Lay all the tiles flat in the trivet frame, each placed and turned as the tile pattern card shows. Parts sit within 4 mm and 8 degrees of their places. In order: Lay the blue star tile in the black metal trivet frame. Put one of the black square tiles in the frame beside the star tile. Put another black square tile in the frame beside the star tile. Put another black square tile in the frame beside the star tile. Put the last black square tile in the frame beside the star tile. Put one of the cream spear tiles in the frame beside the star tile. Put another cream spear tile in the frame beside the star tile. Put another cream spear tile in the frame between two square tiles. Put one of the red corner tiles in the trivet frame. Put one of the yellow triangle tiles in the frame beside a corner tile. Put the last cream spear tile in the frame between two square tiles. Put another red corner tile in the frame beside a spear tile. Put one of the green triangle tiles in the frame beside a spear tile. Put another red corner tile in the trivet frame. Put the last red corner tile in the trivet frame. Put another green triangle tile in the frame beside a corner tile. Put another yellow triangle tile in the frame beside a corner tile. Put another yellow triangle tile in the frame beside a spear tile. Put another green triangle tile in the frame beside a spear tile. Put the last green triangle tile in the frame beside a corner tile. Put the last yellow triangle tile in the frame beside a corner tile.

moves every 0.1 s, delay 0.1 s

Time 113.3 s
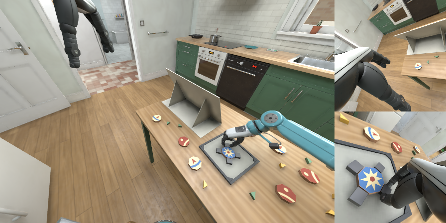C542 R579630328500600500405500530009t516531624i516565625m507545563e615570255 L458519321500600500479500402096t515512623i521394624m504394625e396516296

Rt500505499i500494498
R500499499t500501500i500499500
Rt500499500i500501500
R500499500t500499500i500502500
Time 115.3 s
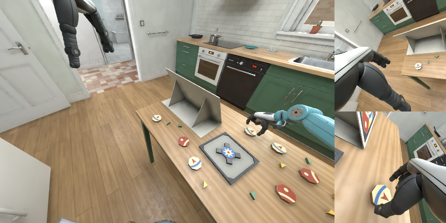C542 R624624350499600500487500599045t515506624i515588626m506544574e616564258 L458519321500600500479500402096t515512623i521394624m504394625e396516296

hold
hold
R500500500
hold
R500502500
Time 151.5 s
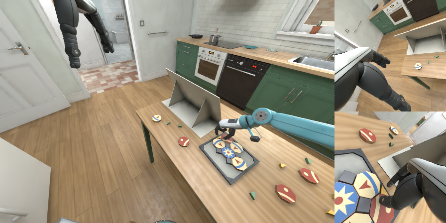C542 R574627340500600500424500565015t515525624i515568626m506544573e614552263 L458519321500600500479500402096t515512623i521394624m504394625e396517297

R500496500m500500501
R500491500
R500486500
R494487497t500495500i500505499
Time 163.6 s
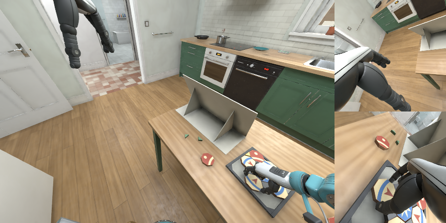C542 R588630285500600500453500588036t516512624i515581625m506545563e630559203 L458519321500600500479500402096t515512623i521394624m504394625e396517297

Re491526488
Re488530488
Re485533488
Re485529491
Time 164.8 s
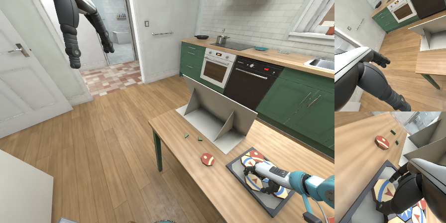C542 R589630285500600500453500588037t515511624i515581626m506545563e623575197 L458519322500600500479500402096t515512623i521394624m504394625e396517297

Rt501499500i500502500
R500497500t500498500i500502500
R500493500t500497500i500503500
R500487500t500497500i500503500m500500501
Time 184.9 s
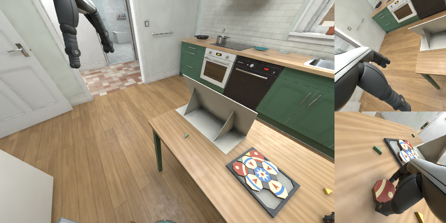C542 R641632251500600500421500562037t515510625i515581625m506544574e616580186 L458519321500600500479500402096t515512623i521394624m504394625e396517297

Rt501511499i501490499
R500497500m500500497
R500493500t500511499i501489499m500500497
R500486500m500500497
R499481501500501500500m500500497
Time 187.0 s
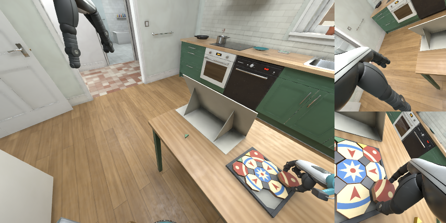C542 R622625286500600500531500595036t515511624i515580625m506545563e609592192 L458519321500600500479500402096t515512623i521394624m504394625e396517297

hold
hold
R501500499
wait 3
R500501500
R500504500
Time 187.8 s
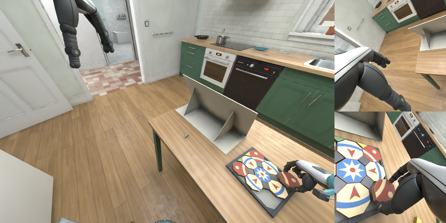C542 R622625285500600500531500595036t515511624i515580625m506545563e609592192 L458519321500600500479500402096t515512623i521394624m504394625e396517296

R501506499
R500506499
R498505500
R497505501
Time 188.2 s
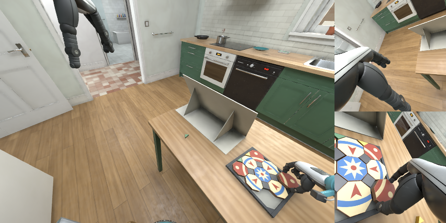C542 R622628285500600500531500595036t515511624i515580625m506545563e608593191 L458519321500600500479500402096t515512623i521394624m504394625e396517297

R499504501
R500504501
R500502500
hold
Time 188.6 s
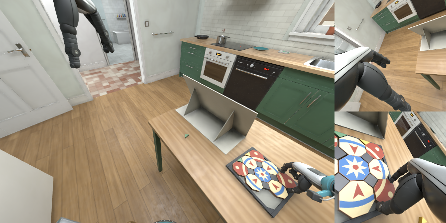C542 R622630286500600500531500595036t515511624i515580625m506545563e607593191 L458519321500600500479500402096t515512623i521394624m504394625e396517296

hold
hold
Rt500506500i500494500
R500499500t500501500i500499500
Rt500499500i500501500
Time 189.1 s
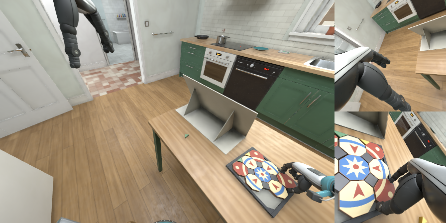C542 R622630286500600500531500595036t515511624i515581625m506545563e607593191 L458519321500600500479500402096t515512623i521394624m504394625e396517296

R500498500t500498500i500501500
R500496500t500498500i500502500
R500494500t500497500i500502500
R500489500i500504500m500499503
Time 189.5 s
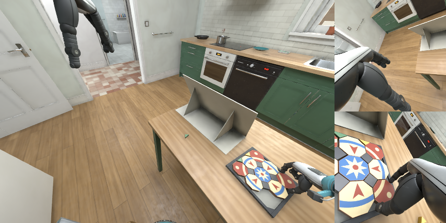C542 R622628286500600500531500595040t515509624i515583625m506545563e608593191 L458519321500600500479500402096t515512623i521394624m504394625e396517297

R502484499499501500500m500499507
R510484496t500498500i500504500m500498507
R522487493500501500500m500500506
R536491488m500500505
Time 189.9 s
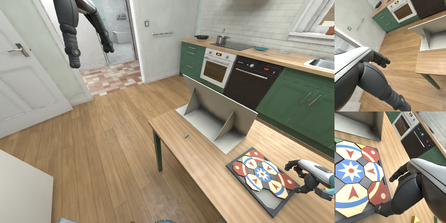C542 R625622284500600500532500595044t515506624i515587625m506543570e611590191 L458519321500600500479500402096t515512623i521394624m504394625e396517296

R547494484500502500500
R553496482500503500500
R555499481500503500500
R556501481
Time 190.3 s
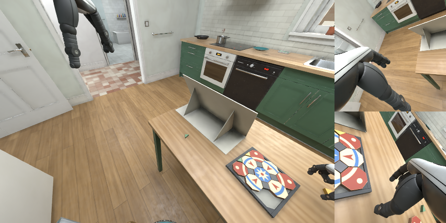C542 R645620277500600500535500594045t515506624i515588625m506543574e613586189 L458519321500600500479500402096t515512623i521394624m504394625e396517297

R556503481500502499500
R554505482500503499500
R551507483
R541508487500502500500
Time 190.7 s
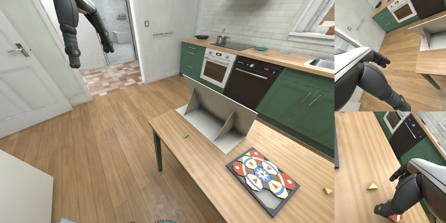C542 R668622269500600500537500593045t515506624i515588625m506543574e617582191 L458519321500600500479500402096t515512623i521394624m504394625e396517297

R530508490
R518507494499501499500
R510505497
R504503499
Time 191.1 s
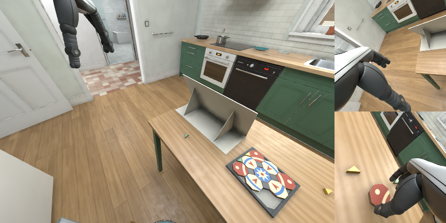C542 R679625265500600500539500592045t515506624i515588625m506543574e619580195 L458519321500600500479500402096t515512623i521394624m504394625e396517297

hold
hold
hold
hold
R500510501
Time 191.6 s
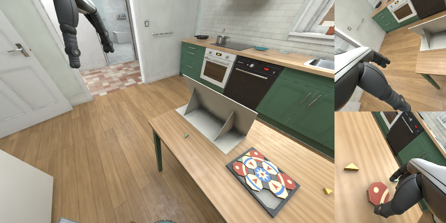C542 R680625265500600500539500592045t515506624i515588625m506543574e619580195 L458519321500600500479500402096t515512623i521394624m504394625e396517297

R500519501
R500517501
R500511500t500502500i500498500
R500505500t500505500i500496500
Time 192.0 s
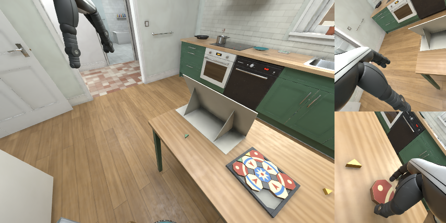C542 R680631265500600499539500592045t515506624i515588625m506543574e618582196 L458519321500600500479500402096t515512623i521394624m504394625e396517296

R500503500i500495500
Rt500504500i500495500
Rt500504500i500495500
Rt500504500i500499500
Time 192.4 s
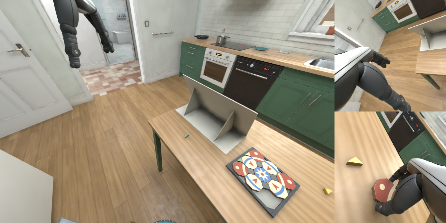C542 R680632265500600500539500592037t515511624i515582625m506543574e618582196 L458519321500600500479500402096t515512623i521394624m504394625e396517297

Rt500501500i500499500
R500497500t500504500i501495500m500500499
R500493500t500508499i501490499m500500497
R500486500t501510499i501489499
R498481500501499500500t501511499i501489499m500500497
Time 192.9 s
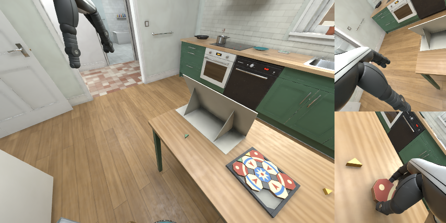C542 R680629265500600500539500592036t515512624i515581625m506543571e619581196 L458519321500600500479500402096t515512623i521394624m504394625e396517296

R487480500500493500500t501512499i501489499m500500497
R474482501500486500500m500500497
R458485503500476500500m500500497
R444488504500468501500
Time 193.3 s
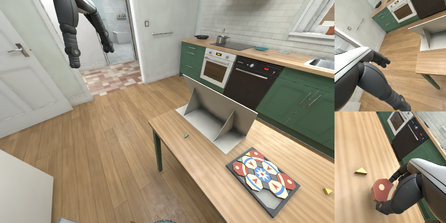C542 R670622266501600500520500598035t515512624i516581625m506543568e618581191 L458519321500600500479500402096t515512623i521394624m504394625e396517297

R436491504500464501500m500500497
R432494505500462501500
R430497505500461501500m500500497
R429500504499460501500
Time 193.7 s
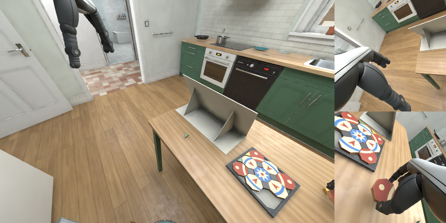C542 R642619268501600500466500594035t516512624i516581625m506543565e615582188 L458519321500600500479500402096t515512623i521394624m504394625e396517297

R430502503499460501500
R431503504500461501500i500489499m500502499e506495508
R433506505500463501500
R437509504500465501500
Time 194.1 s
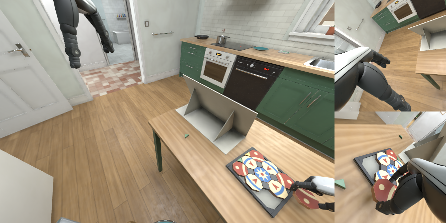C542 R613621271501600500421501562036t516512624i515581625m506545563e617581191 L458520322500600500479500402096t515512623i521394624m504394625e396517297

R449509502500471502500
R463509501500479502500
R477509501500487501500
R488507501500493500500
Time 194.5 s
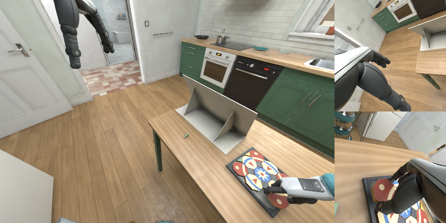C542 R596625272501600500406501533036t516512624i515581625m506545563e619581197 L458520322500600500479500402096t515512623i521394624m504394625e396517297

R495504500
hold
hold
hold
R500501500
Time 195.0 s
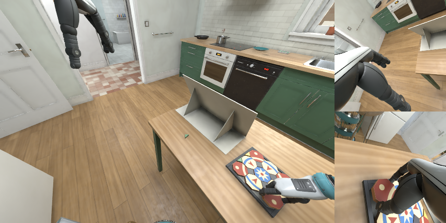C542 R595626272501600500405501531036t516512624i515581625m506545563e619581197 L458520322500600500479500402096t515512623i521394624m504394625e396517297

R500503500
R500505500500499501500
R500506500
R500506501
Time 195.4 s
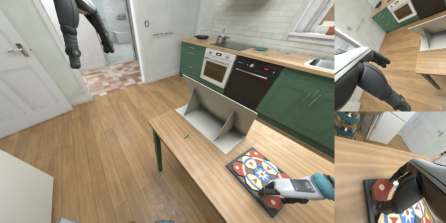C542 R595628272500600500405500530036t516512624i515581625m506545563e619582198 L458520322500600500479500402096t515512623i521394624m504394625e396517297

R501505502
R501504502
R501504501
hold
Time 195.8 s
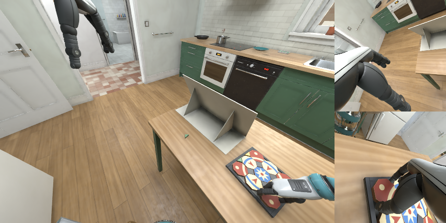C542 R595630272500600500405500530036t516512624i515581625m506545563e618583198 L458520322500600500479500402096t515512623i521394624m504394625e396517297

hold
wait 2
R500500501
hold
hold
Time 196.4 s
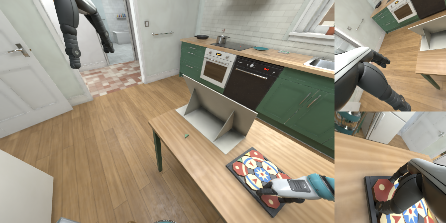C542 R595630273500600500405500530036t516512624i515581625m506545563e618583198 L458520322500600500479500402096t515512623i521394624m504394625e396517297

hold
hold
R500499501
hold
hold
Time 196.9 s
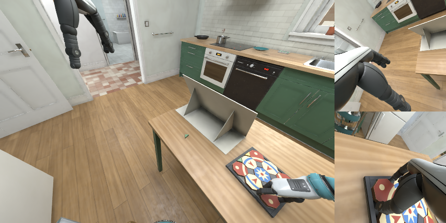C542 R595630273500600500405500530036t516512624i515581625m506545563e618583199 L458520322500600500479500402096t515512623i521394624m504394625e396517297

hold
hold
R499500500
hold
hold
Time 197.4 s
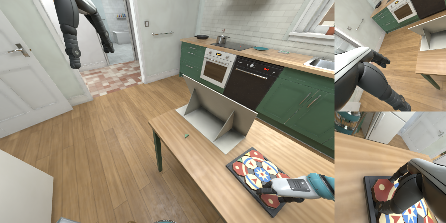C542 R595630273500600500405500530036t516512624i515581625m506545563e618583199 L458520322500600500479500402096t515512623i521394624m504394625e396517297

Rt499511499
R500499500t500505500i501495500
R500499500500500499500t501500500i500501500
R500499500t501499500
R500499500t500498500i500501500
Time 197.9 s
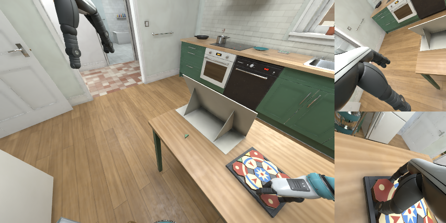C542 R595630273501600500405501530038t516511624i515583625m506545563e619583199 L458520322500600500479500402096t515512623i521394624m504394625e396517297

R500497500t500498500i500502500
R500493500t500497500i500503500
R500482500i500504500m500499502
R499474500t499498500m500498506
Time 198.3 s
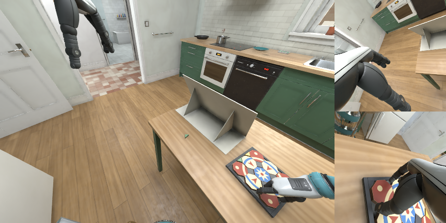C542 R595626273501600500405501530042t516508624i515585625m506545563e620582199 L458520322500600500479500402096t515512623i521394624m504394625e396517297

R499481500i500501500m500498507
R500493500m500499507
Rm500500505
Rm500501504
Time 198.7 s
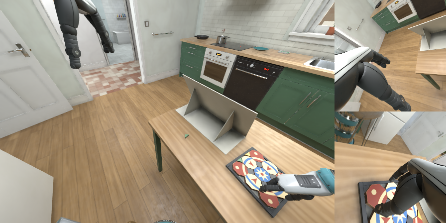C542 R595621273501600500405501530043t515507624i515587625m506543572e621580199 L458520322500600500479500402096t515512623i521394624m504394625e396517297

hold
Rt500498500i501503500m500500505
Rt500492501i504509501m499502521
Rt500486500i506515500m499522542
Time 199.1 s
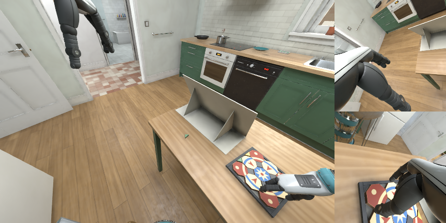C542 R595621273501600500405501530048t515504625i516591626m506543582e621580199 L458520322500600500479500402096t515512623i521394624m504394625e396517297

Rt500485499i506515499m500555544
Rt500489498i505509498m501553527
Rm501536508
Rm501517500
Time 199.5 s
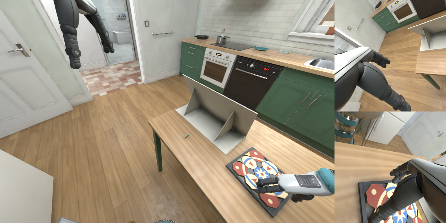C542 R595621273501600500405501530096t515488623i523603625m506598626e621580199 L458520322500600500479500402096t515512623i521394624m504394625e396517297

hold
Ri501503499
hold
R501500498500501500500t500507502i501498501m500498500
R507501490500504500500t500513502i500492501m500492500
